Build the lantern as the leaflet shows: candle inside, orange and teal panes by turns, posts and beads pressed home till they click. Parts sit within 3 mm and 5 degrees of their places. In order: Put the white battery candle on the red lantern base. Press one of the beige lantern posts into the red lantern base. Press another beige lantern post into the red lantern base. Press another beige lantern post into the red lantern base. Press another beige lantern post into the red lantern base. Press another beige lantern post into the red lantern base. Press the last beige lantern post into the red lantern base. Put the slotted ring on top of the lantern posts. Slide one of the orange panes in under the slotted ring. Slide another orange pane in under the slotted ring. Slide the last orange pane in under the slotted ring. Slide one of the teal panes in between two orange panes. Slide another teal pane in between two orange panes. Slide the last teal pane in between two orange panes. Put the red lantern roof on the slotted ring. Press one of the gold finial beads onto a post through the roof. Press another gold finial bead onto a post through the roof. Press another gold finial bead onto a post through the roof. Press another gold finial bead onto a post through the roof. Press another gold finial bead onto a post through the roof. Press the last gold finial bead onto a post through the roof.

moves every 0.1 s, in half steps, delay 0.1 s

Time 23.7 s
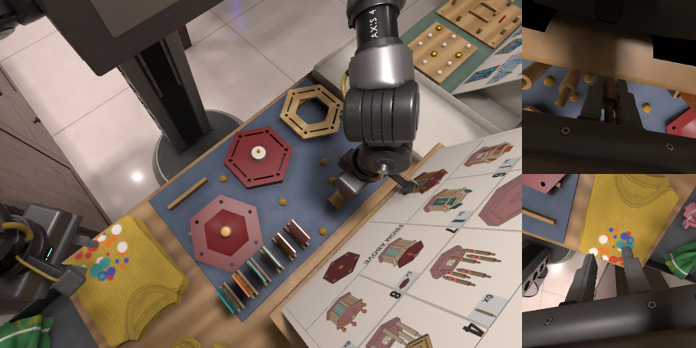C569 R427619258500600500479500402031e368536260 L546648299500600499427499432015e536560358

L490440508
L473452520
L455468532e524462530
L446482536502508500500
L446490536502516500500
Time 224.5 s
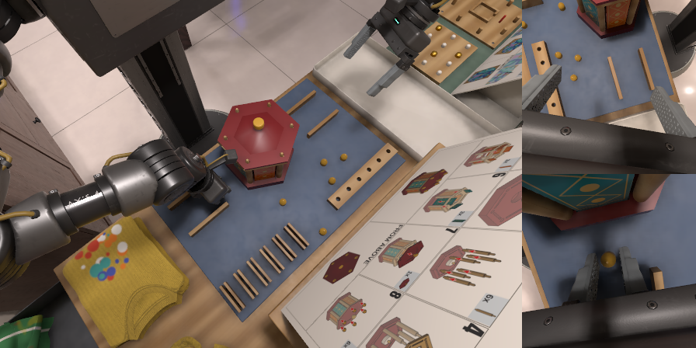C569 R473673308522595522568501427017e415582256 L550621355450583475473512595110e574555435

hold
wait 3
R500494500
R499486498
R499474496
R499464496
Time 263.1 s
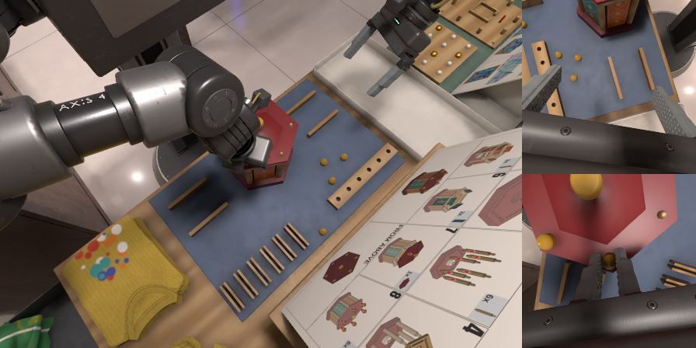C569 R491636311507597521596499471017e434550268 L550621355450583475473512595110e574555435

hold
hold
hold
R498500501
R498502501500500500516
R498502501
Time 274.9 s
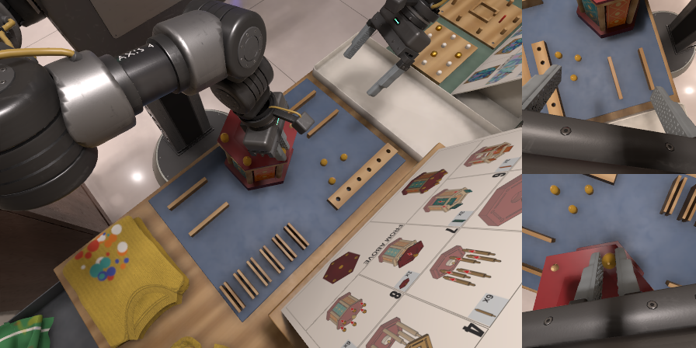C569 R510635313534594492474501403017e447552277 L550621355450583475473512595110e574555435

R500506500
hold
R500500500
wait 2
R500502500
hold
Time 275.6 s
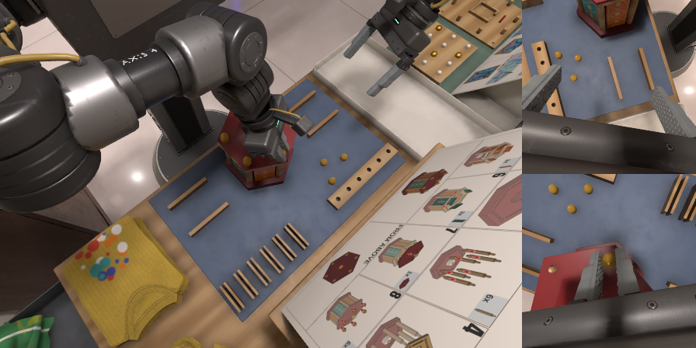C569 R510636313534594492474501403017e447553277 L550621355450583475473512595110e574555435

R500504500
R500508500
R500510500e503498503
R500510500
R500512500
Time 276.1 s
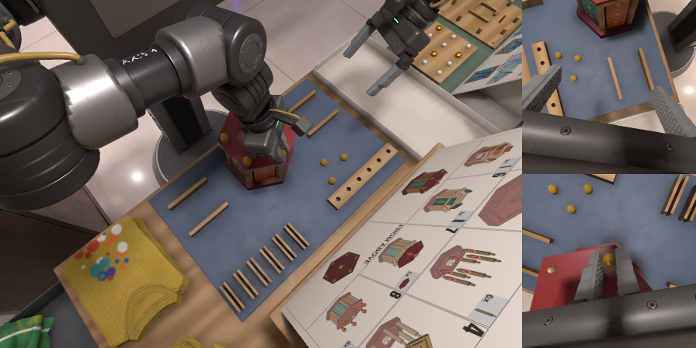C569 R510637313534594491474501403017e448552278 L550621355450583475473512595110e574555435

R500514500
R502516500
hold
R502518500
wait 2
R502512500
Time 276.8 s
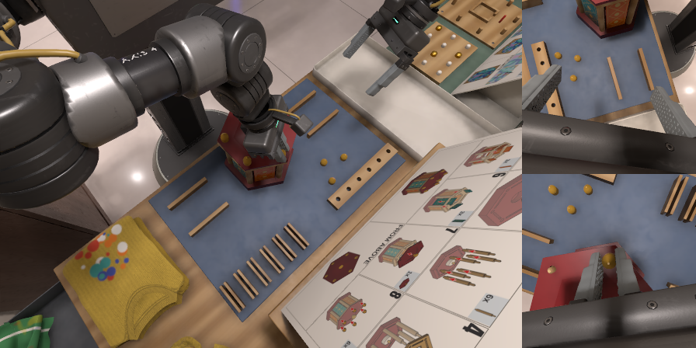C569 R510637313535593491474500403016e448552278 L550621355450583475473512595110e574555435

R500508500
R500504500
R502502500
R502500500
hold
hold
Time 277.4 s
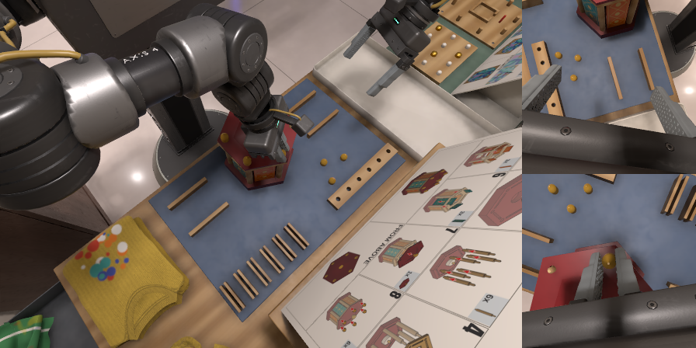C569 R510637313534594492474501403016e448552278 L550621355450583475473512595110e574555435

R502500500500500500509
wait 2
R500498500
R500498500500500500509
R500496500
R500494500
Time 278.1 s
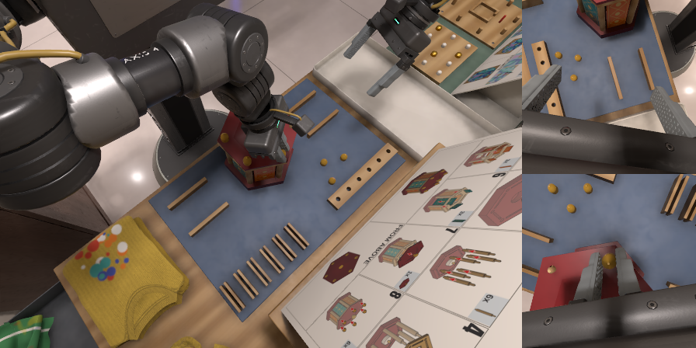C569 R510637313533594492474500403017e448552278 L550621355450583475473512595110e574555435

R500492500
R500494500500502500509
hold
hold
R500500500500500498515
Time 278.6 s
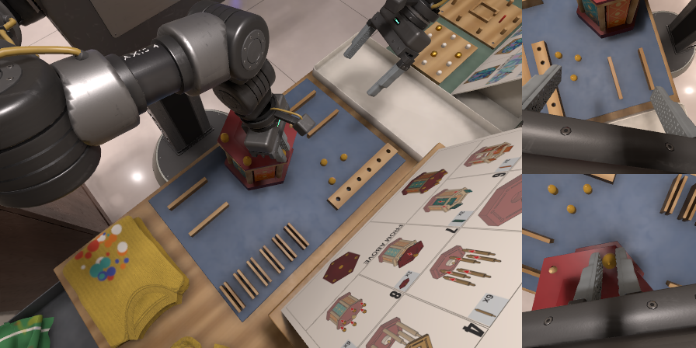C569 R510636313533594491473500404018e448551278 L550621355450583475473512595110e574555435

hold
hold
hold
R500494500
R500484500
R498468500
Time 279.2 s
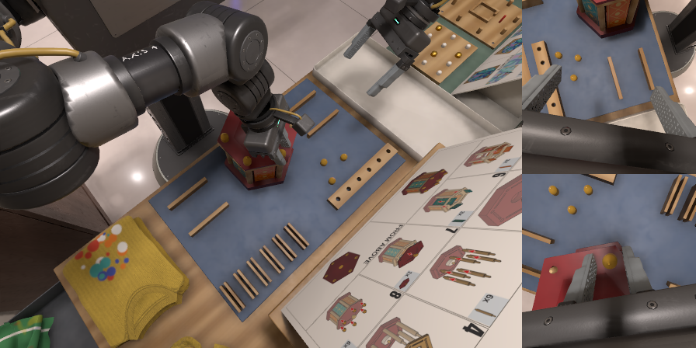C569 R510635313534594491474501404033e447550278 L550621355450583475473512595110e574555435

R496456499500498500503 L500500500500500500497
R489450495500494500500 L501504496501500496507
R478452490500488498512 L500508490504500493490
R463462481499478494500 L501516480507500487491
R451476474500470492520 L501522469509500481479
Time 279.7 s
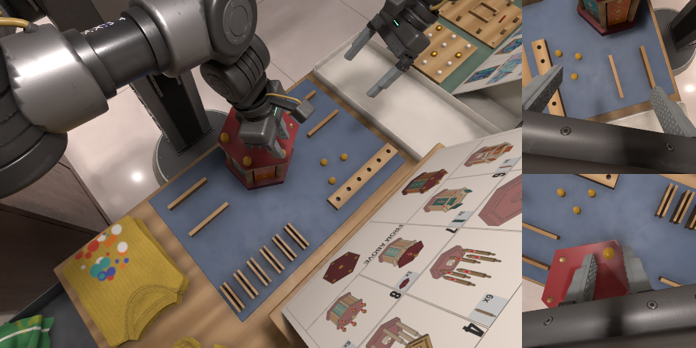C569 R507623312536593494480501402033e439543273 L550623353453585476473512596098e574554431

R445484472500466492500 L500532459512500476500
R443488472501466494516e413504450 L502538451513500472484
R443488472501466494500 L504540450516502469500
R443486470500464492508 L506538448516502467483
R442488469500464492500 L506538448516500467500
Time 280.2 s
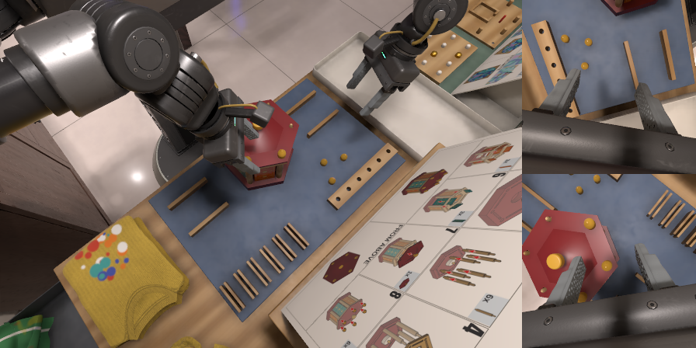C569 R494619305542591505508501400062e420544263 L551631343472595486476507597068e571551414

R441488471500466492508 L506540450514500466488
R441488473500466490500 L507544461513500470500
R438490475501466488508 L507550471510500478500
R439490473501466486500 L505558481505500487500e479524452
R439486471501468486508 L503562488
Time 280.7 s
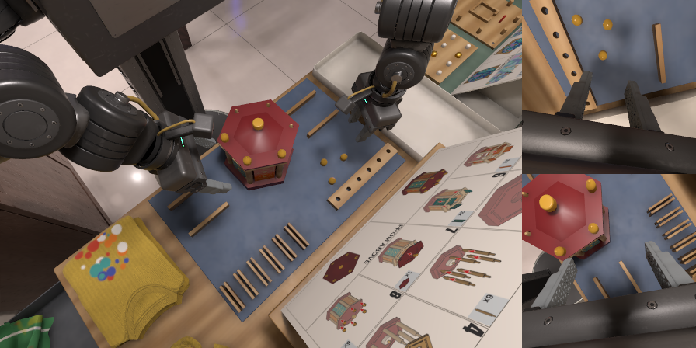C569 R478616297546586519540499408086e393551254 L553643331498600499477500597042e562552389

R439486471501468486500e394522503 L503564495
R439490473501468486507 L505562497
R443492474501468486500 L502552499
R444492474501470486505 L500542498
R452494476501474488500 L500536500
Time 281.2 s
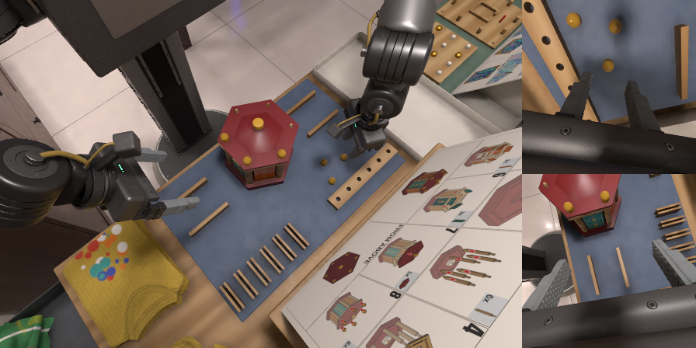C569 R460613289550579536567492426105e361560255 L554660329500600500477500597042e560564384

R460494480500478490503 L500532502
R469494484500482492500 L501528502
R476496490499486494500 L500526500
R483498492501490496500 L500522500
R487500495500494498500 L500520502
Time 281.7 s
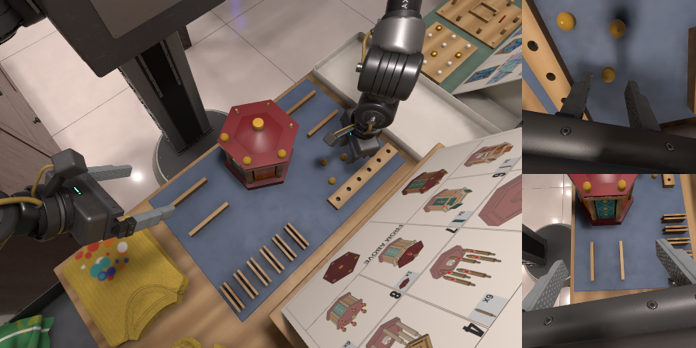C569 R451612285550575544577486438109e353562258 L554667329500600500477500597042e560568383

L502518500
R498500500 L502516500
L500512500
L500510500
L500508500
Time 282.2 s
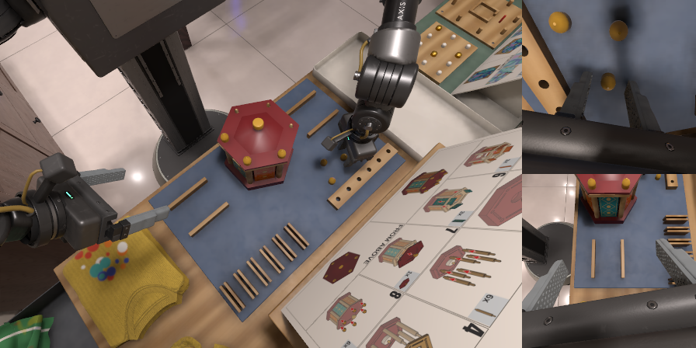C569 R450612284549574546579485440109e352563258 L554672329500600500477500597042e560572382

L498506500
hold
L500500500
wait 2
L500500500500500500460
L500500500500500500460
